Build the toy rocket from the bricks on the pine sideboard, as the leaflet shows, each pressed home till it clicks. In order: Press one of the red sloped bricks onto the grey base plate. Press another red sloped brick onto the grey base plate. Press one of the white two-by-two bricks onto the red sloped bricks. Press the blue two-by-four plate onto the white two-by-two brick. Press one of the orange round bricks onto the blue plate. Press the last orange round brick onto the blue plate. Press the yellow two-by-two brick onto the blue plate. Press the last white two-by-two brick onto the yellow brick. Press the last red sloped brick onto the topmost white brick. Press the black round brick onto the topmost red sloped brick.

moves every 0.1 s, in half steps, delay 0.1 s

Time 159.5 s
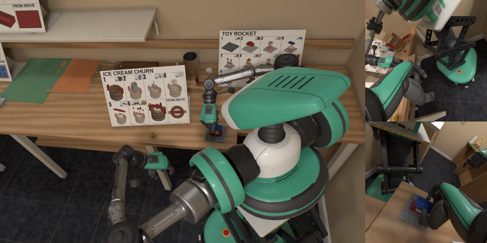C553 R509755430514599496477499403016t517525607i517567608m507545563r490543556l478542551e586693458 L453738364500600500404500473029t515484624i515423625m506457574r490460566l478461559e446668283

R500502500
R502506501500502500500
R502508501
R502508501
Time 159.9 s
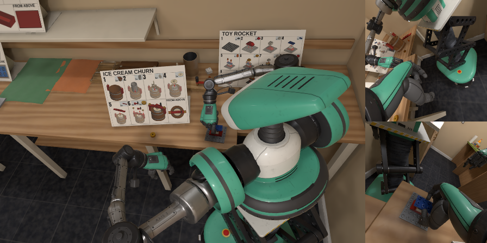C553 R510756430514599496477499403016t517525607i518567608m507545563r490543556l478542551e586694458 L453738364500600500404500473029t515484624i515423625m506457574r490460566l478461559e446668283

R502506501
R504504501
R501504503
R497504503
R496504499e489494500
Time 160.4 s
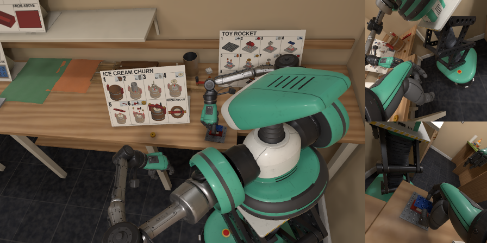C553 R510756430514599496476499403016t517525607i518567608m507545563r490543556l478542551e587694458 L453738364500600500404500473029t515484624i515423625m506457574r490460566l478461559e446668283

R498504495
R502504494
R505504498
R507504503
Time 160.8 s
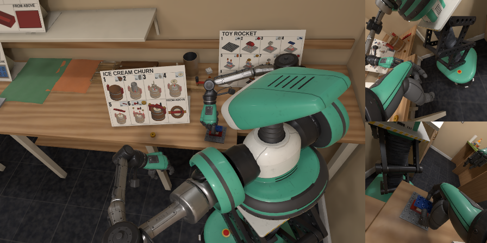C553 R509756430513599496476499403016t517525607i518567608m507545563r490543556l478542551e586693458 L453738364500600500404500473029t515484624i515423625m506457574r490460566l478461559e446668283

R506506507
R500506506
R496504505
R497506501
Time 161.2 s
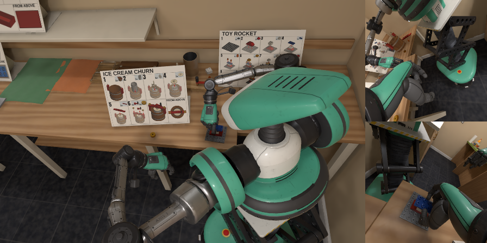C553 R510756430514599496476499403016t517525606i518567607m507545563r490543556l478542551e587693458 L453738364500600500404500473029t515484624i515423625m506457574r490460566l478461559e446668283

R501508498
R503514497
R503520497
R503522499
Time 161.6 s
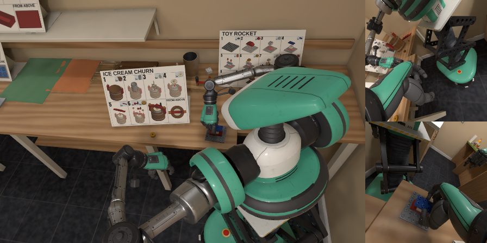C553 R510757430513599496476499403016t517525607i518567607m507545563r490543556l478542551e587693458 L453738364500600500404500473029t515484624i515423625m506457574r490460566l478461559e446668283

R503520499
hold
hold
R501500498
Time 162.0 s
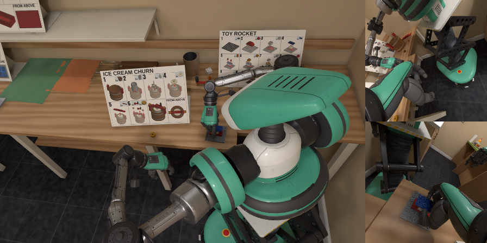C553 R510759430513599496476499403016t517525606i518567607m507545563r490543556l478542551e586695458 L453738364500600500404500473029t515484624i515423625m506457574r490460566l478461559e446668283

R500494500
R500492500
hold
hold
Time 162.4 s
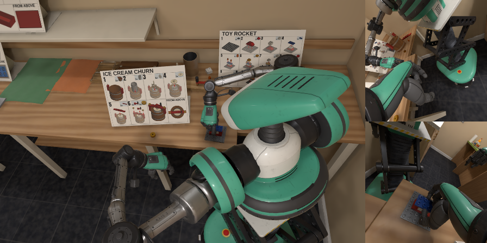C553 R510758430514599496476499403016t517525607i518567607m507545563r490543556l478542551e586694458 L453738364500600500404500473029t515484624i515423625m506457574r490460566l478461559e446668283

hold
R500504500
R500510500
R501514498
R501514498
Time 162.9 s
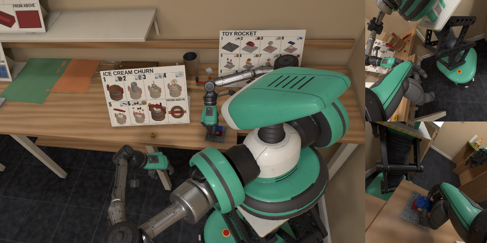C553 R510759430514599496476499403016t517525607i518567607m507545563r490543556l478542551e586695458 L453738364500600500404500473029t515484624i515423625m506457574r490460566l478461559e446668283

R503514499
hold
R502502501
R500494500
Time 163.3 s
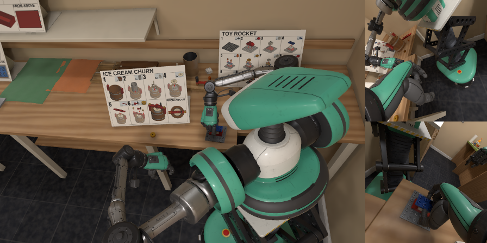C553 R510759430513599496476499403016t517525606i518567607m507545563r490543556l478542551e586695458 L453738364500600500404500473029t515484624i515423625m506457574r490460566l478461559e446668283

R500492500
hold
hold
hold
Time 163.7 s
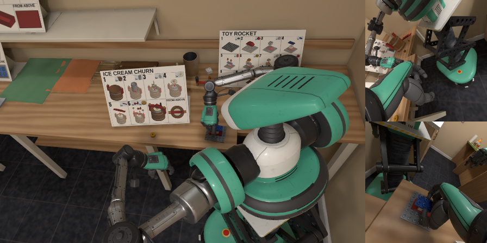C553 R510758430514599496476499403016t517525607i518567607m507545563r490543556l478542551e586695458 L453738364500600500404500473029t515484624i515423625m506457574r490460566l478461559e446668283

Rt500506498i501492497
Rt500504502i499496504
Rt501494512i498509515m500499503r500499502
Rt498479517i497528517m500500506r500500503l500500501
Rt497468513i497536509m500500506r500498507l501498505
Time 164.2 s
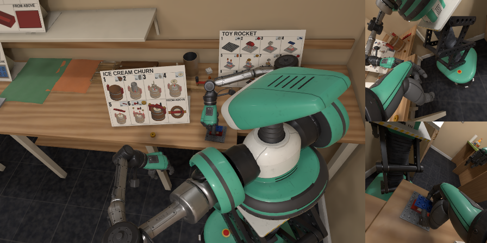C553 R510758430514599496476499403018t517524611i516569615m507545564r490543556l478542551e587695458 L453738364500600500404500473029t515484624i515423625m506457574r490460566l478461559e446668283

Rt500473505i500525501m500500506r500498508l500498504
Rt500484499m500500505l501498506
Rt500493498i501503499m500499504r500499503
Rr500500502
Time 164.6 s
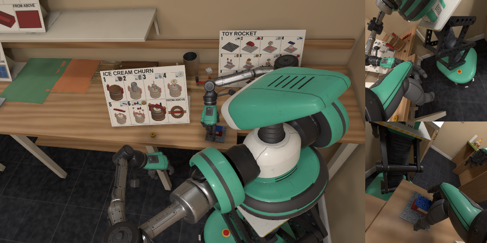C553 R510758430514599496476499403068t516491624i515604624m507544572r490541564l478539556e587695458 L453738364500600500404500473029t515484624i515423625m506457574r490460566l478461559e446668283

Rr500500501l500500501
hold
hold
hold
R501474498t500510502i500489502
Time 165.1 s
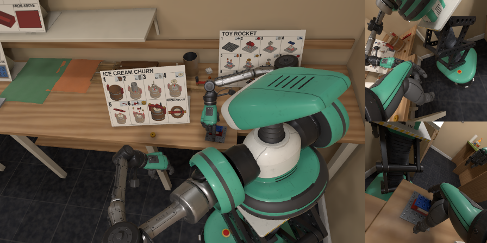C553 R510758430514599496476499403072t515488623i515606624m507543574r490540566l479539559e586695458 L453738364500600500404500473029t515484624i515423625m506457574r490460566l478461559e446668283

R504446500501498498500t500516502i500483502e500470504
R517418500500494496500t500515501i500484501e510458506
R536412501498490493500t500511500i500488500e521456506
R564428501497490490500t500509500i500489500
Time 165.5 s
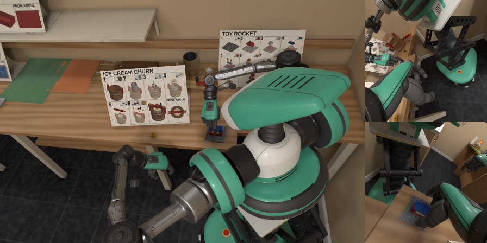C553 R512746430515599496479500402047t515504625i515588625m507543574r490540566l479539559e587690459 L453738364500600500404500473029t515484624i515423625m506457574r490460566l478461559e446668283

R589452502498488489500t500511500i500495500
R606474503497486486500t500504500i500495500
R610488504497484486500t500502500i500497500e574490497
R610496504498484484500t500502500e571490493
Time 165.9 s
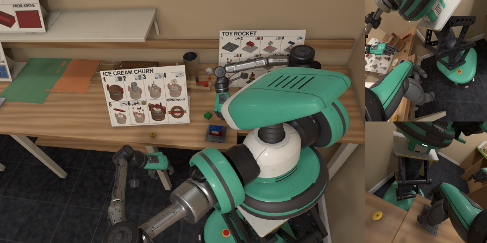C553 R530737431523597497488500401034t515513625i515579625m507543574r490540566l479539559e599685459 L453738364500600500404500473029t515484624i515423625m506457574r490460566l478461559e446668283

R611500502499484485500e571494489
R610502500499484485500t500499500i500499500e568498486
R610502500499482485500t500504499i500495499r500500499e569498482
R610500500500482483500t500502500i500499500r499500500e566498479
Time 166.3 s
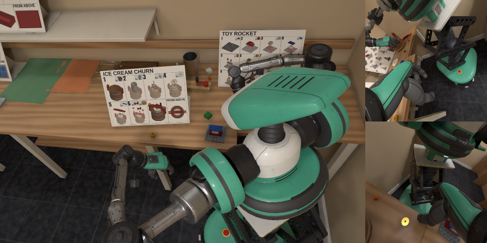C553 R553737431532595500499500400032t515514625i515577625m507543574r490540566l479539559e614684457 L453738364500600500404500473029t515484624i515423625m506457574r490460566l478461559e446668283

R610500498500484483500i500501500r499500500e570498474
R608504497499484485500r500500501
R608512499499484485500r501500500
R603526501501486486500
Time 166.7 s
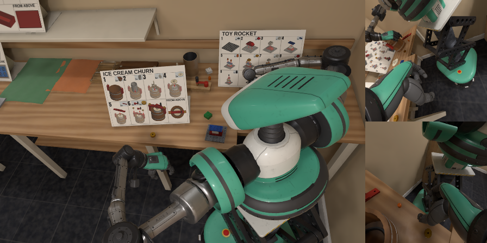C553 R575737431541591504511500401029t515516625i515577625m507543574r490540566l479539559e629683452 L453738364500600500404500473029t515484624i515423625m506457574r490460566l478461559e446668283

R592542499502488488500
R565554499502490490500
R535560499501492492500
R511554500500494494500
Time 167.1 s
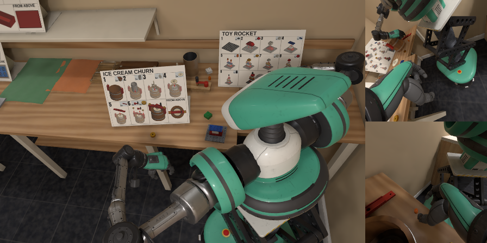C553 R592746431547588509519500402029t515516625i515577625m507543574r491540566l479539559e640686445 L453738364500600500404500473029t515484624i515423625m506457574r490460566l478461559e446668283

R503538499
R501520498
R501506498500498500500
R500500500
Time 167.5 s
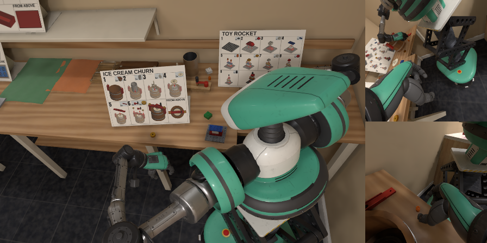C553 R592753431549587510521500402029t515516625i515577625m507543574r491540566l479539559e639689446 L453738364500600500404500473029t515484624i515423625m506457574r490460566l478461559e446668283

hold
hold
R508514501t500506500i500495500
R516530504
R520538504t500506500i500495500e506500496
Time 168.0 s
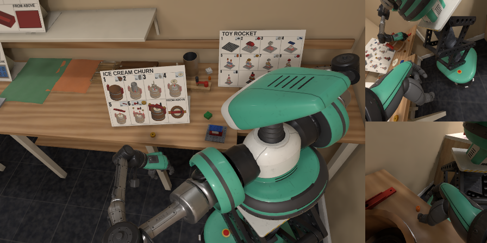C553 R593754431549587510521500402027t515517625i515576625m507543574r491540566l479539559e639689446 L453738364500600500404500473029t515484624i515423625m506457574r490460566l478461559e446668283

R519536505t500502499i500499500
R515530506t500506499i501494499m500500499r500500499
R510522502t500502500i500498500m499500500r499500500
R506512500t500503500i500497500
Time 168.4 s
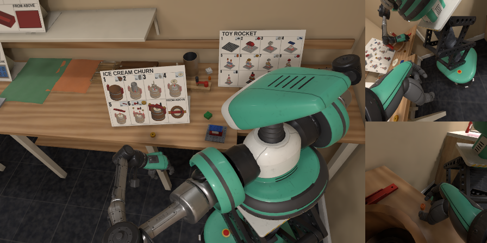C553 R597761432549587510521499402019t516524624i515571625m507543574r491540566l479539559e640690445 L453738364500600500404500473029t515484624i515423625m506457574r490460566l478461559e446668283

Rt500508499i500493499m500500498r500500498l500501498
R500502500t499499500i499500500m500500501r500500501l500500501
Rr500500501l500500501
hold
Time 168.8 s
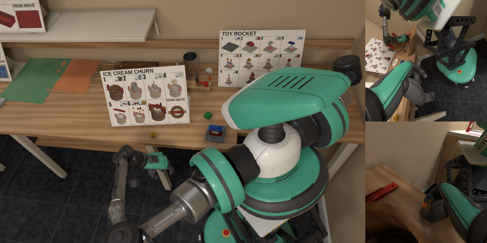C553 R597763432549587510521499402010t515529624i515566625m506543573r490540565l478539558e640690444 L453738364500600500404500473029t515484624i515423625m506457574r490460566l478461559e446668283

Rt500498500i500501500
Rt500503500i500498500
Rt500505500i500496500
R499500497i500496500
Rt500504500i500496500
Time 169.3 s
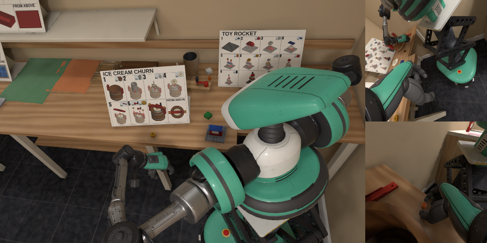C553 R597763433549587510521500402013t515527624i515567625m506543574r490540566l478539560e640690445 L453738364500600500404500473029t515484624i515423625m506457574r490460566l478461559e446668283

Rt500504500i500496500
Ri500496500
Rt500504500i500495500
R499498502t500504500i500495500
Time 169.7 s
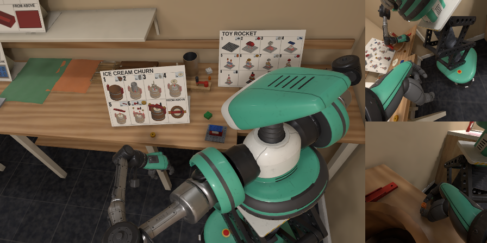C553 R597763432549587510521500402006t515532624i515563625m506543574r490540566l478539560e640690445 L453738364500600500404500473029t515484624i515423625m506457574r490460566l478461559e446668283

Rt501500500i500499500
R500498500t501504498i501495498m500500499r500500499l501500499
R501498498t501509497i502490497m500500497r500500497l501500497
R502490501t501513496i502488496
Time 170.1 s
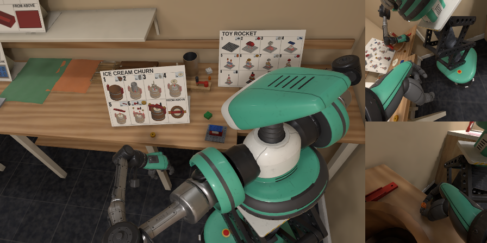C553 R597763432549587510521500402004t515533624i516560626m506543574r490540566l478539560e640690445 L453738364500600500404500473029t515484624i515423625m506457574r490460566l478461559e446668283

R502482501m500500497r500500497l501500497
R500476500t501513496m500500497r500500497l501501497
R500474500m500500497
R500478500m500500497r500500497l500500498
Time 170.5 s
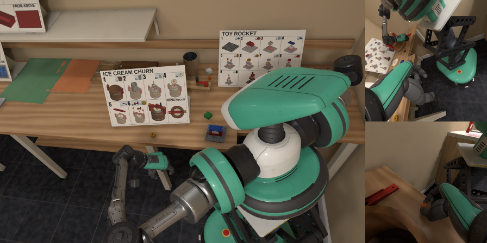C553 R597760432549587510521500402003t515534624i516559625m506544571r490540562l479539556e641689444 L453738364500600500404500473029t515484624i515423625m506457574r490460566l478461559e446668283

R500484500m500500497l500500498
Ri502488496m500500497r500501497l500500498
R500496500
Rm500500497r500501498l500501499
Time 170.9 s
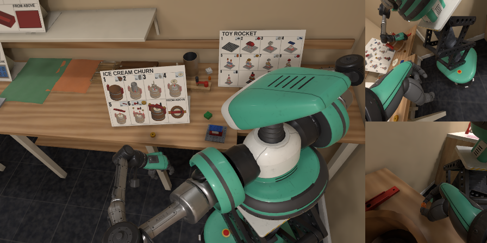C553 R597757432549587510521500402003t515534624i516559625m506544567r490540559l479540553e642688443 L453738364500600500404500473029t515484624i515423625m506457574r490460566l478461559e446668283

hold
R500496500500502500500
R500474500500506500500m500501498r500501499l500501499
R494448500500512500500
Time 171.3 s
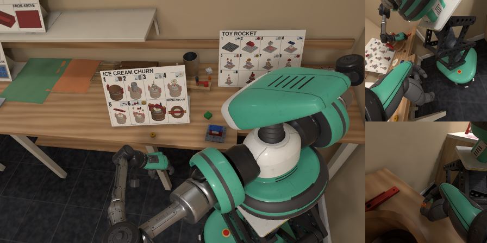C553 R597756432549587510521500402003t515534624i516559625m506544564r490541557l478541552e642688443 L453738364500600500404500473029t515484624i515423625m506457574r490460566l478461559e446668283

R472428495500522500500
R446424494500532500500r499501499
R422440497500536500500
R407462502500538500500
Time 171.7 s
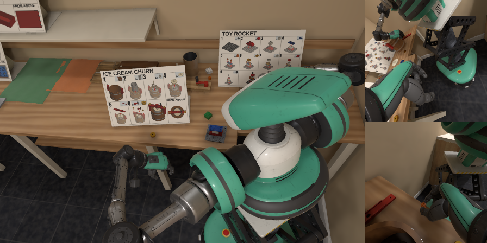C553 R592743432549587503507500400003t515534624i516559625m506545562r490542556l478542551e642686443 L453738364500600500404500473029t515484624i515423625m506457574r490460566l478461559e446668283

R400482502498540499500e444492538
R400494502498542499500e444494534
R404500499500542500500e449498527
R408502499499540502500e455502521
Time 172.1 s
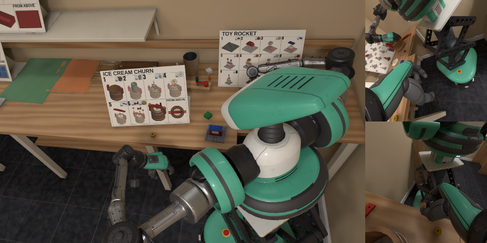C553 R572738431549587489480500402003t515534624i516559625m506545562r490543556l478542551e631684451 L453738364500600500404500473029t515484624i515423625m506457574r490460566l478461559e446668283

R411502498499540504500e461506517
R411502498499540502500e464504516 L500500500
R409500497499542502500e460504515
R406498498499542502500e461502513
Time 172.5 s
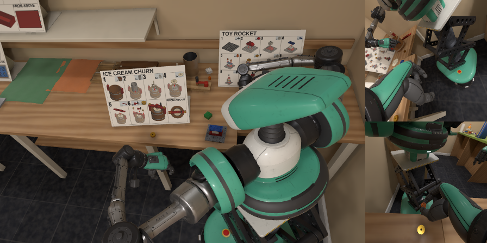C553 R554739431544587476454499411003t515534624i516559625m506545562r490543556l478542551e622685455 L453738364500600500404500473029t515484624i515423625m506457574r490460566l478461559e446668283

R405502497499540504500e463504511
R400506498499540504500e454506512
R398512497499540502500e453510512
R398516497499538502500e451510509
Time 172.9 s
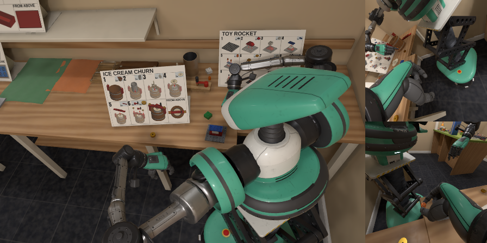C553 R534739430535587464431498428003t515534624i516559625m506545562r490543556l478542551e614686457 L453738364500600500404500473029t515484624i515423625m506457574r490460566l478461559e446668283

R414528495499532502500e457514507
R433536495501524503500
R463540496501516503500
R486534499
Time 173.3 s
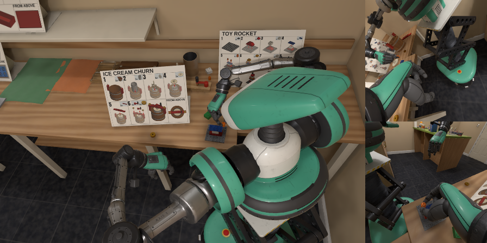C553 R517744429526586457417497444003t515534624i516559625m506545562r490543556l478542551e604688459 L453738364500600500404500473029t515484624i515423625m506457574r490460566l478461559e446668283

R498522499
hold
R501502498
hold
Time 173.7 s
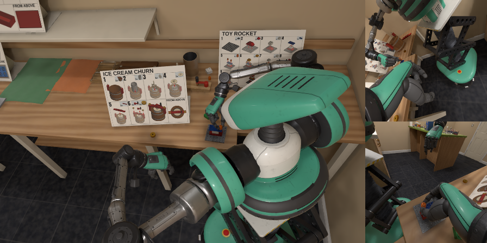C553 R515748429524587456415496447003t515534624i516559625m506545562r490543556l478542551e603690459 L453738364500600500404500473029t515484624i515423625m506457574r490460566l478461559e446668283

R500500500500502500500
hold
hold
hold
R501502498t502518494i502483493
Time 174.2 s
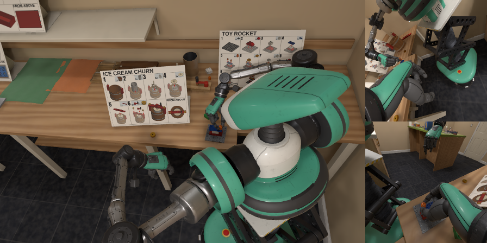C553 R515748428523587456415496448003t515534624i516559625m506545562r490543556l478542551e604691459 L453738364500600500404500473029t515484624i515423625m506457574r490460566l478461559e446668283

R499504497t503519494i503482493
R498508499
R500508500t502519493i503482493
R502506501
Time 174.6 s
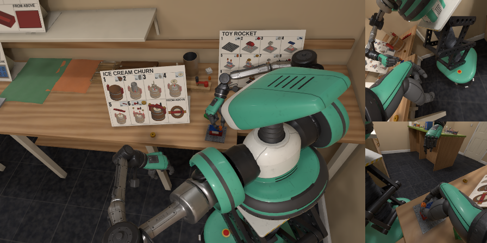C553 R514749428523587456415496448003t516535624i516559625m506545562r490543556l478542551e603691459 L453738364500600500404500473029t515484624i515423625m506457574r490460566l478461559e446668283

R504502501
R501502503
R497502501
R496502499
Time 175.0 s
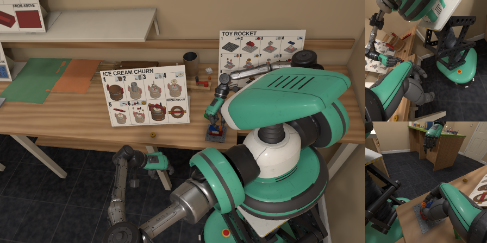C553 R515750428523587456415496448002t516535624i516559625m506545562r490543556l478542551e604691459 L453738364500600500404500473029t515484624i515423625m506457574r490460566l478461559e446668283

R498502495
R502502494
R506502496
R506504500
